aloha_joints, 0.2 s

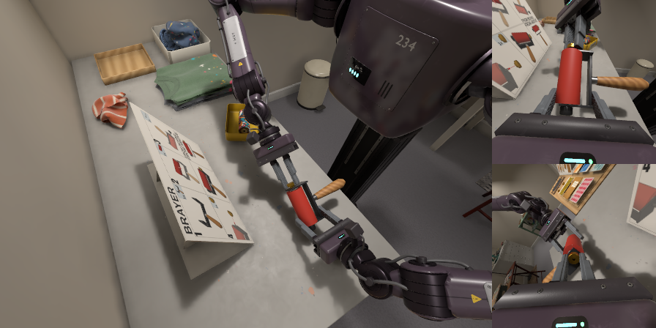R joints 82 53 -118 126 -9 6 -76, 332 38 135, 0 87 -50, 70 -35 -62, 21. L joints 35 80 -77 117 -24 33 -150, 322 132 81, 0 -91 -42, -100 0 0, 65. Torso joints 723. Camera 604 258 669, -30 -50 -81, -87 49 1
[0.606, 1.392, -1.339, 2.038, -0.426, 0.574, -2.612, 0.59, 1.426, 0.931, -2.064, 2.197, -0.165, 0.098, -1.327, 0.19, 0.723]

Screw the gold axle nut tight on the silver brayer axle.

[0.608, 1.389, -1.339, 2.035, -0.433, 0.582, -2.619, 0.23, 1.378, 0.947, -2.012, 2.199, -0.190, 0.081, -0.864, 0.00, 0.723]
